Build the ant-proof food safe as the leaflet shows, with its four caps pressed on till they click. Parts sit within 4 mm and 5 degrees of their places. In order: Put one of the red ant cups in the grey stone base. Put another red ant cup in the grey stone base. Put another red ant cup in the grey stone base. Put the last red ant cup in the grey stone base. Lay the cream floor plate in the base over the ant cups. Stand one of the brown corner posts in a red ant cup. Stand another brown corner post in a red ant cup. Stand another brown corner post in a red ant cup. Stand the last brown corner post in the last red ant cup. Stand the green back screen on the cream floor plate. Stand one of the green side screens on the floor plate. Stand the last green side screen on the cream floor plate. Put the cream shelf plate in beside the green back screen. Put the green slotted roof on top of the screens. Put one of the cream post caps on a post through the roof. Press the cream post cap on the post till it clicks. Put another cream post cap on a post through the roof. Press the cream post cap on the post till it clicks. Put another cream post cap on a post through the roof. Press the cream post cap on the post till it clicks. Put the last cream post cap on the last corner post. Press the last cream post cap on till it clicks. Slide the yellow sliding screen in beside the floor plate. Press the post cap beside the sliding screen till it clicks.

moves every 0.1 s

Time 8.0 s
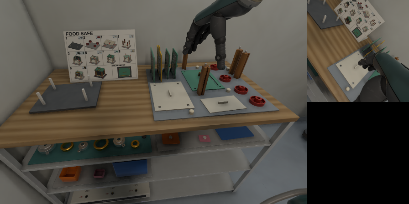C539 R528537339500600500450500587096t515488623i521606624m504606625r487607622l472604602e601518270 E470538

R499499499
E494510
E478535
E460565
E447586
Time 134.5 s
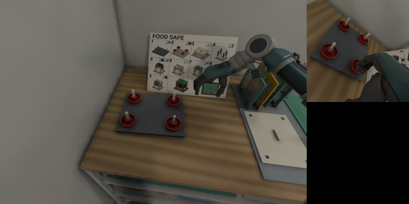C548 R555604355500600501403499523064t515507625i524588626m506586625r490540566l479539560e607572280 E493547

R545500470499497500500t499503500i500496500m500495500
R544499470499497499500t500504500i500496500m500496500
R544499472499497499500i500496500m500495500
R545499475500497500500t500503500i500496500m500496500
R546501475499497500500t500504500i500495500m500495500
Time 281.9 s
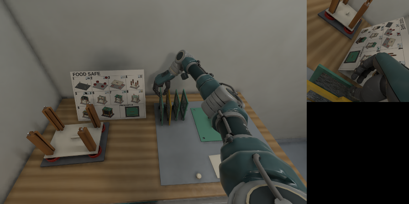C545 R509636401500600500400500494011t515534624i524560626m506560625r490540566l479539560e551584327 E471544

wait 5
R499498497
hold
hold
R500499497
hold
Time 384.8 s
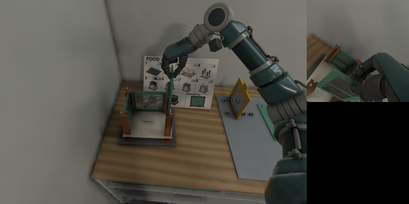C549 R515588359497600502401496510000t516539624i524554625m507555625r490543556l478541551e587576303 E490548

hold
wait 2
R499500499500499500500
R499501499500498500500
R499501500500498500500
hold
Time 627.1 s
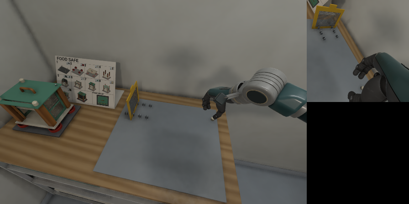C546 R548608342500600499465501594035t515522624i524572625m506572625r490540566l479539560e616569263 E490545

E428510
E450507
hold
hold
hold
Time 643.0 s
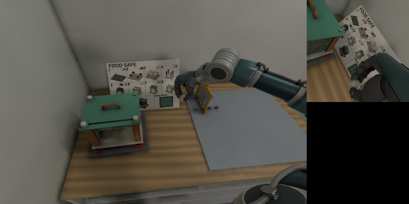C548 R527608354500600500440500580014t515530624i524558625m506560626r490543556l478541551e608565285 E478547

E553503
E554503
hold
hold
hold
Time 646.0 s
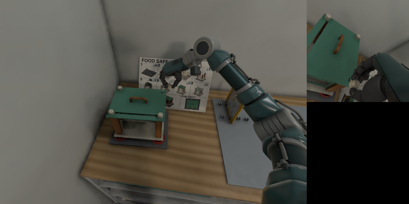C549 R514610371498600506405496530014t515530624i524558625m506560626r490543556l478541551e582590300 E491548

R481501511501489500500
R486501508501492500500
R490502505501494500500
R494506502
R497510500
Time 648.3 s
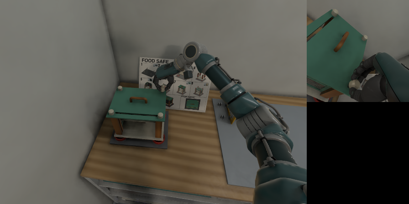C549 R508620376496600507402495517014t516530624i524558625m506560625r490543556l478541551e574592304 E491548

hold
hold
R499500498
R499501497
R499503498
R499503499
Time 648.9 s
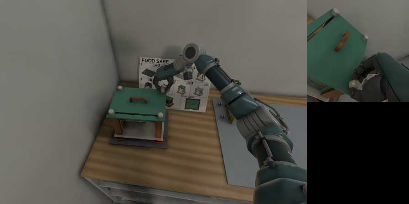C549 R508621376497600507402495517014t516530624i524558625m506560625r490543556l478541551e574593304 E491548

R499503499
R499502498t499508498i499499500
R499502498
R499502498
hold
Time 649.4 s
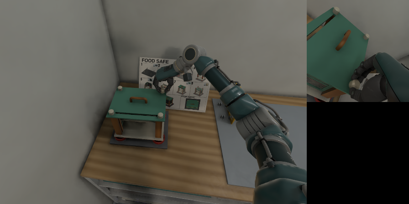C549 R508622376497600507402495517014t515530624i523558625m506560625r490543556l478541551e574593304 E491548

hold
hold
Rt500504499i500499500m500496499
Rt500501500i500501500m500499500
Rt500499500m500501500
Rt500498500i500502500m500502500
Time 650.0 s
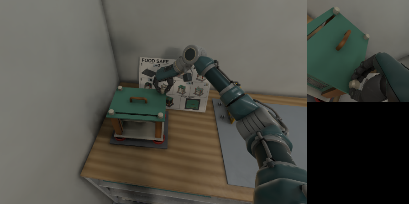C549 R508622376497600507402495517016t515529624i523559625m506561626r490543556l478541551e574593303 E491548

Rt500498500i500502500
Rt500497500i500503500m500503500
Rt500495500i500508500m500507499r500499502l500499501
Rt500497500i500508500r500498506l501498505
Rt500499500r500499505l500499504
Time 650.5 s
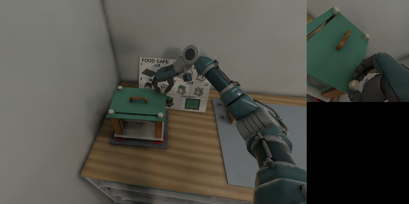C549 R508622376496600507402495517026t515525624i523565625m506567625r490542557l478541552e574593303 E491548

Rm500501500
R499498499r500500502l500500502
R499496499r500500502
R499493499499500499500r500500502
R499490499497500498500r500500502l500500502
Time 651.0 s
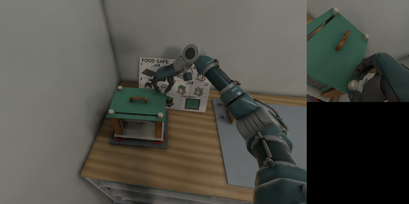C549 R508621376497600506402496517030t515524624i523569625m506569625r490541563l478540557e573593304 E491548

R499489500496500498500r500500502
R500490500496500498500
R500493500497500498500r500499501l501499501
R500496499r500499501
hold
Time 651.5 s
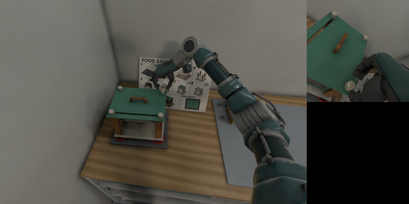C549 R508617377500600500401500517030t515524624i523569625m506569625r490540566l479539559e571589307 E491548

hold
Rt500505500i500495500m500495500
hold
Ri500495500m500495500
Rt500504500i500495500m500495500
Rt500504500i500495500m500495500
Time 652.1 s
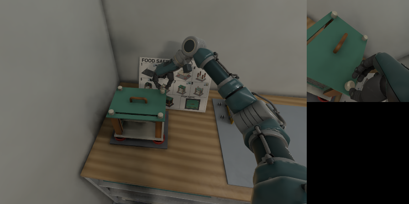C549 R508617377500600500401500517018t515530624i523563626m506563625r490540566l479539559e571589307 E491548

Rt500504500i500495500m500495500
Rt500504500i500494500m500495500
Rt500504500i500494500m500495500
Rt500504500i500494500m500495500
Rt500504500i500494500m500495500
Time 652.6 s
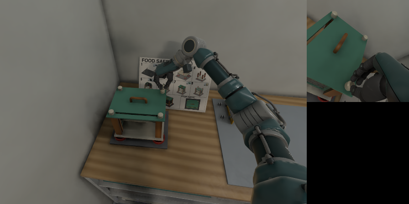C549 R508617377500600500401500517004t515536624i523554626m506555625r490540566l479539559e571589307 E491548

Rt500504500m500495500
Rt500504500m500497500
R499500498t500505500
R499502498t500503499i500498499m500498499
R499503498t501510496i499495497m499495497r500500498l500501499
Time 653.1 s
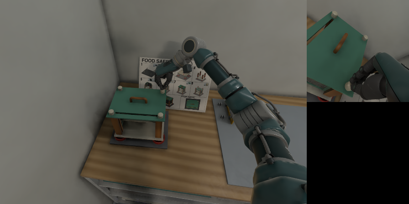C549 R508618376500600500401500517000t515540625i524550626m507551626r490540566l479539559e571590307 E491548

R500504498t501516493i498492496m499492495r500500497l500500498
R500504498t503527487i496487494m498487493r500500497l501500497
R499504499r500500497l501500497
R498503499r500500497
R498504499t502520491i495487495m497490495r500500497l500500498
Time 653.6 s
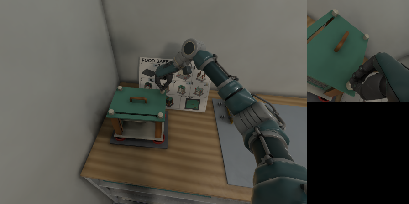C549 R508619377500600501401500517000t516544623i524549625m508548624r490540562l479539556e571590306 E491548

R499506499t501515494i496489496m497493497r500500497l500500498
R500507499t500510496i499491497m498496498r500501498l500501498
R500508499t500506498i501493498m499499500l500501499
Rt501505498r500501501l500501501
Rr500500502l500500502
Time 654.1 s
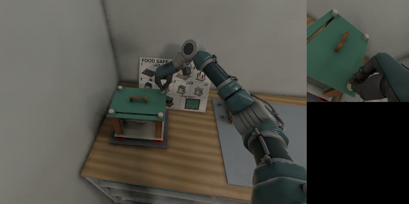C549 R508620377499600501401499517000t516542624i524548625m506546624r490541559l479540553e571591307 E491548

Rt500506498r500500502
Ri499495498r500500502l500500502
Rl500500501
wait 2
R500505499
R500503499
R499500499
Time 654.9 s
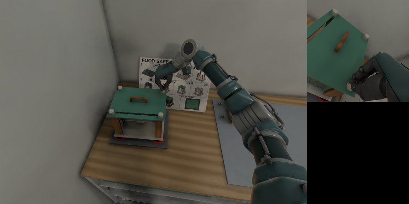C549 R508620377500600501401500517000t516541624i525548625m506546624r490541562l478540556e571591307 E491548

R500498499
R500497499t500507498i498498499m500500499
R500497498t500505498i498500499m500502499
Rt500495500i500508501m500510501r500500502l500500501
Rt499484501i500516501m500517501r500499503l501499503
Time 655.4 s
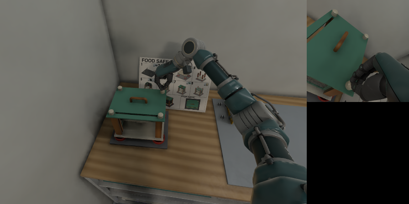C549 R508619377500600500401500517000t516540623i524553625m506554625r490541563l478540557e571590306 E491548

Rt499481501i500517501m501517501r500499503
Ri500514499m500514500r500500502l500499502
Ri500508499l500500501
hold
hold
hold
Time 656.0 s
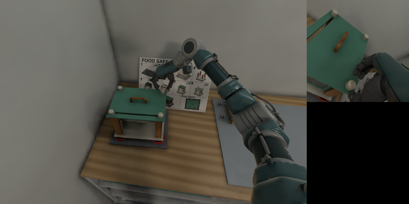C549 R509619377500600500401500517032t515523624i524571625m507571625r490540566l479539559e571590306 E491548

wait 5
R499501498
R498503498
R498505498
R498507498
R499507497
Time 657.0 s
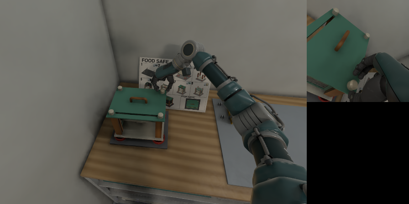C549 R508621377500600500401500517033t515523624i524571625m507571625r490540566l479539559e571591306 E491548

R499505497
R499503498
hold
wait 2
Rt500503500i500498500m500498500
Rt500505500i500496500m500495500
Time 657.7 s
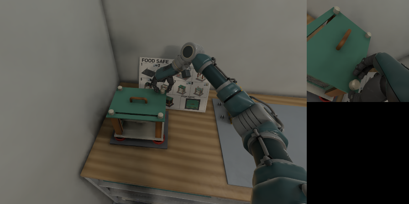C549 R508623376500600500401500517032t515524624i524571625m507571625r490540566l479539559e571592306 E491548

Rt500505500i500496500
Rt500504500i500496500m500495500
Rt500504500i500496500m500495500
Ri500496500m500495500
Rt500504500i500495500m500495500
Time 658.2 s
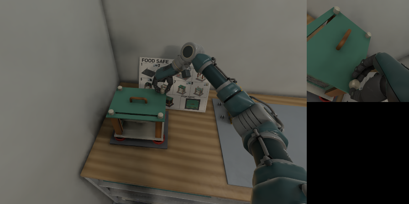C549 R508623376500600500401500517020t515529624i524565625m507563625r490540566l479539559e571592306 E491548

R499500499t500499500i500495500m499500500
Ri500495500m500501500
Ri500495500
Rt500503500i499500500m500498500
Rt500505499i499500499m500497499r500500499l500500499
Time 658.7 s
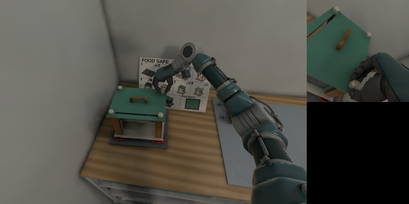C549 R508623377500600500401500517017t515529625i524559626m506563626r490540566l479539559e571592306 E491548

Ri499499499r500500498l500500498
Rr500500497
hold
R499498498l500500499
R499497498
R499495498
R499494499
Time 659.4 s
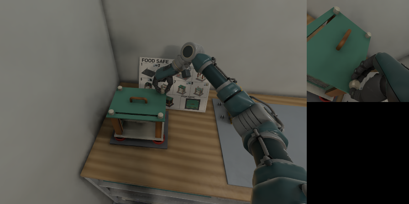C549 R508622376500600500401500517016t515530624i524560625m506562625r490540563l479539557e571592306 E491548

hold
hold
hold
R499500498
R499501498
R499502498
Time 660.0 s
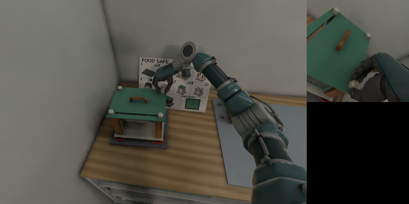C549 R508622376500600500401500517016t515530624i524560625m506562626r490540563l479539557e571592306 E491548

R499501498t500503500
R499501498t500501500i500499500m500499500
Rt500499500i500501500m500501500
Rt500499500i500502500m500502500
Rt500498500i500503500m500503500
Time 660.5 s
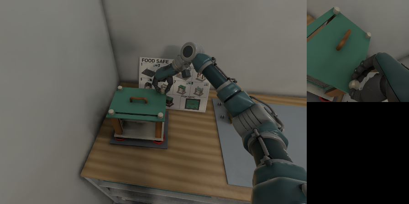C549 R508622376500600500401500517019t514529625i524561625m506564626r490540563l479539557e571592306 E491548

Rt500497500i500503500m500503500
Rt500494500i500507500m500506500r500500501
Rt500494500i500509500m500507500r500500502l500500502
Rm500505500
Rt501498500r500500502
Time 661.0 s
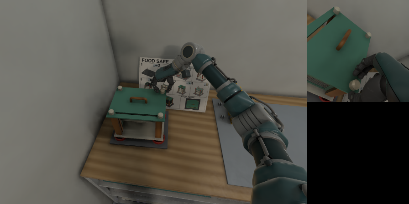C549 R508622376500600500401500517034t514522625i524571625m506572626r490540565l479539559e571592306 E491548

Rl500500501
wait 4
R500499499
hold
R499499499
hold
hold
R500494498t500507500i500494500m500494500
R500488498t500503500i500499500m500499500
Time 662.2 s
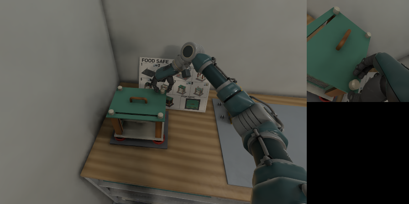C549 R508622376500600500401500517033t515523625i524570625m506571626r490540565l478539559e571592306 E491548

R500483499t500507499i500497500m500496499r500500499l500500499e501490505
R499482499t500497500i500503500m500502500r500500501l501500500
R499482499t500496500i500503500m500503500
R501483497l500500501
R511487494500502500500
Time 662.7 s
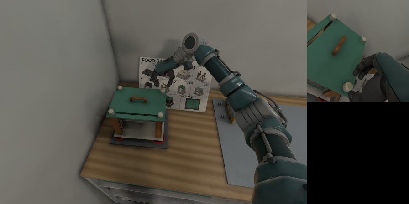C549 R508613376500600500401500517033t515523624i524571625m507571625r490540566l479539559e572587307 E491548

R522490490500503500500t500499500
R529492488500504500500
R529493487499505500500
R525494489499505500500
R521495490
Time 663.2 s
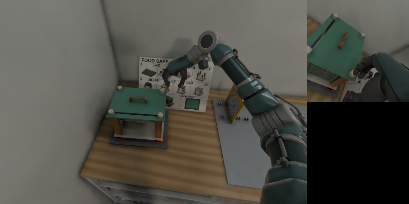C549 R521609371500600500403500524035t515522624i524572625m507572625r490540566l479539560e582587301 E491548

R515497493500502499500
R509498496500502499500
R504499498
hold
hold
